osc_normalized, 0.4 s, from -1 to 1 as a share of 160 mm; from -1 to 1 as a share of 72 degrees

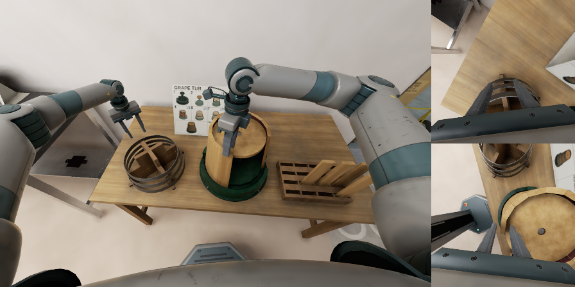R 468 -79 324, -9 6 -99, 85 -52 -11, 36. L 742 366 144, -4 -3 -100, 55 -84 0, 60. Base. Head -5 52. Camera 133 -5 786, 61 -5 -79, -8 -100 0

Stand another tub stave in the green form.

[-0.122, -0.544, 0.027, -0.001, -0.014, 0.055, 0.43, 0.000, 0.000, 0.000, 0.000, 0.000, 0.000, 0.06, 0.000, 0.000, 0.000, 0.000, 0.000]
